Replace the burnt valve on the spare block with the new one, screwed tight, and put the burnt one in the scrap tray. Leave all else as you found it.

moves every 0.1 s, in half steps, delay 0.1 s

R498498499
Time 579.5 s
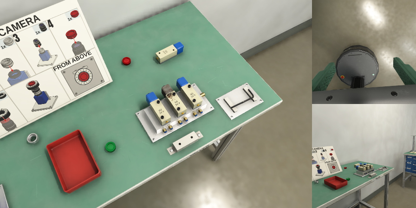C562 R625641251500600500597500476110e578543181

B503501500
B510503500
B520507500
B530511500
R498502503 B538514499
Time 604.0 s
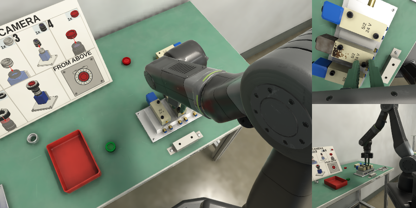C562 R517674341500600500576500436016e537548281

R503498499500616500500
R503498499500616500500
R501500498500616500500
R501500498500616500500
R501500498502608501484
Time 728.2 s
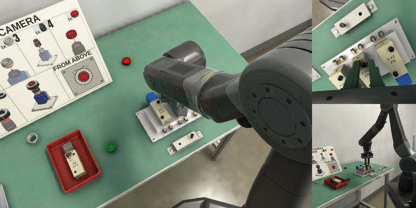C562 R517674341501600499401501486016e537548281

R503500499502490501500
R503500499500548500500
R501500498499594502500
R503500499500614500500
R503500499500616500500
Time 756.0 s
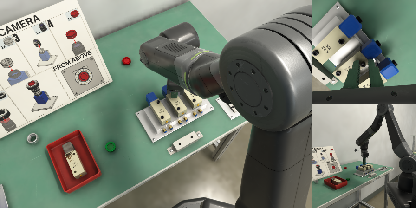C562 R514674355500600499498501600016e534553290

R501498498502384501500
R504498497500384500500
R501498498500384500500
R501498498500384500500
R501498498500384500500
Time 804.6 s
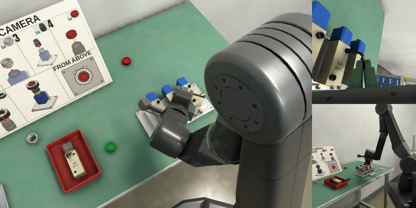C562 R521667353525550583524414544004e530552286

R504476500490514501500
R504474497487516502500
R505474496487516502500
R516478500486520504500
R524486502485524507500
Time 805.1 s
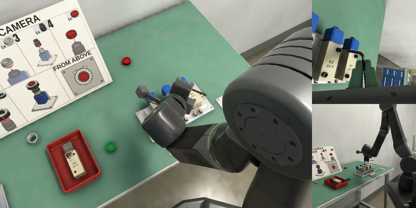C562 R522661353532557576531418548004e533548277

R526492503484526509500
R529494502484528509500
R544498503481538514500
R560502503477548521500
R564506501477552526500
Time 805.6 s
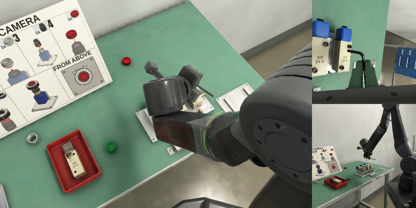C562 R530659354544572554552431550004e536546274

R561508497478552527500
R559508496481552531500
R557506497483554532500
R557506497487554532500
R558506498491552534500
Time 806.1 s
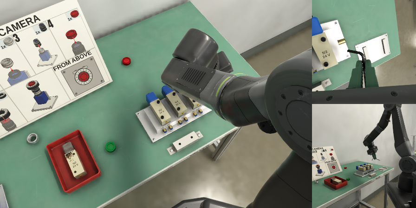C562 R548661354536592513590462521004e544546280

R559506500497552535500
R558506502500552534500
R554508502501552535500
R551510503506552535500
R551510503511554534500
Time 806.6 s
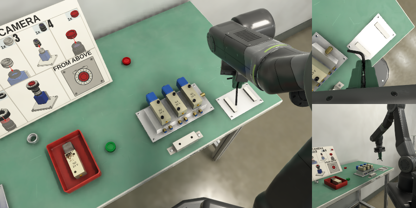C562 R562663355508600501597492478004e553547283

R548510504514554533500
R544514503518552530500
R539522503520552529500
R532538504524552527500
R523556508526550523500
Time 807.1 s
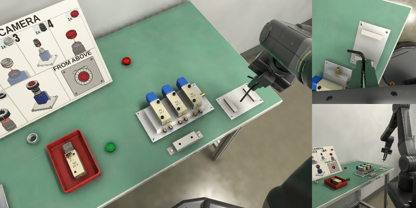C562 R574668357481597518572526435004e563546283

R512570507523540517500
R505574503517530511500
R498562499512520507500
R496544495507512504500
R498520495
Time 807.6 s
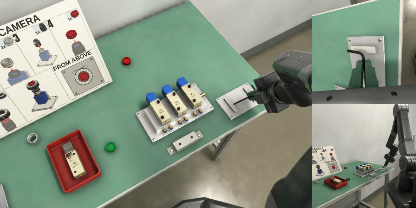C562 R578685358478588543541548423004e570551293

R499504497
hold
hold
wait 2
R496498498502500501500
hold
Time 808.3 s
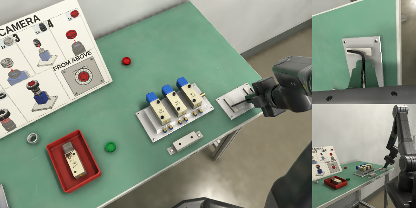C562 R577688358478587544539549422004e571553295

hold
R499500497
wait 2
R497502496498498504500
R496506498497496505500
R498506499498498504500
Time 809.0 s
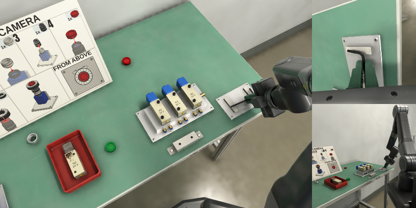C562 R577688358476587544539550422004e572553296

R499504497
R499504497
R499504497
hold
R501502498
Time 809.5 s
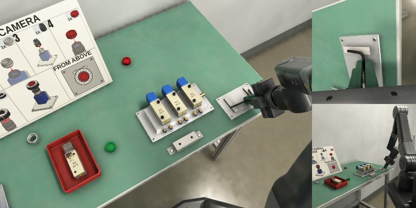C562 R576690358474587543538550422004e573554297

hold
hold
R501500498501500498515
R501500498501500498507
hold
hold
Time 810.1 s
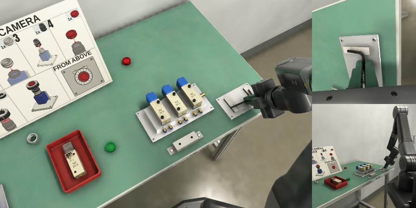C562 R576690358474586543538550422014e573554297

R500498496
R507476488496500498500
R510450478493500496509
R506438476483498489500
R504438480475498484516
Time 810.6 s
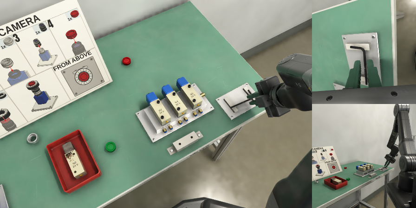C562 R578683354476589539539546420012e571550291

R504438489471500482500
R507440492469500481508
R508442493469500481500
R508444493469500481505
R507450495473500483500
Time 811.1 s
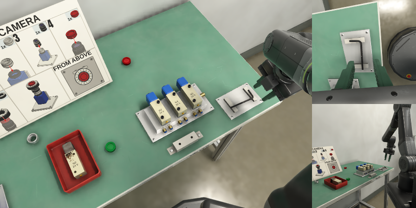C562 R580666352492599513545515412040e563545280

R504460497480500487500
R501476498489500494500
R501492498496500498500
hold
hold
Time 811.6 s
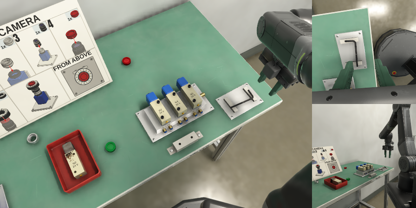C562 R581659351501600500546500411040e561545279

hold
hold
hold
R501500498
hold
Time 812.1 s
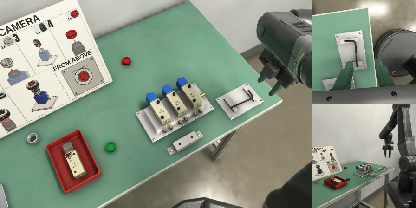C562 R581659351500600500546500411040e561545280

hold
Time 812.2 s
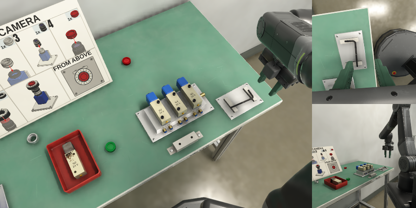C562 R581659351500600500546500411040e561545280

hold
hold
hold
hold
hold
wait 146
done
